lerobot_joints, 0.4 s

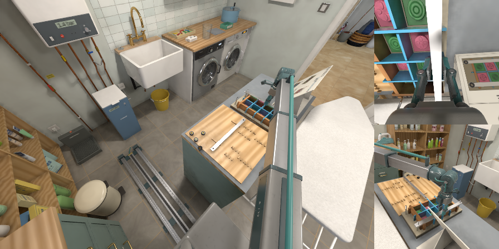R joints -22 92 251 251 0 -92 114, 940 366 930, 0 1 -100, 100 -3 0, 21. Torso joints 630. Base. Camera 6 225 1613, 42 45 -79, 73 -68 0
{"j1.pos": -22.3, "j2.pos": 92.2, "j3.pos": 250.5, "j4.pos": 251.3, "j5.pos": 0.4, "j6.pos": -91.9, "j7.pos": 114.0, "grip.pos": 22, "t1.pos": 630.0, "forward.pos": 0.0, "left.pos": 0.0, "turn_left.pos": 0.0}

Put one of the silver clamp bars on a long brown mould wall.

{"j1.pos": -22.3, "j2.pos": 92.2, "j3.pos": 250.7, "j4.pos": 251.4, "j5.pos": 0.4, "j6.pos": -91.9, "j7.pos": 114.0, "grip.pos": 38, "t1.pos": 630.1, "forward.pos": 0.0, "left.pos": 0.0, "turn_left.pos": 0.0}
